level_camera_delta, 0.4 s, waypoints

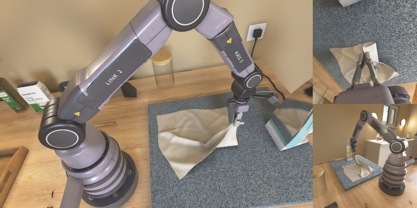R 194 533 398, 1 100 0, 4 0 -100, 2. Camera 651, -11 71 69, 99 15 0

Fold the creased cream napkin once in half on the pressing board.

R496514580500492500498
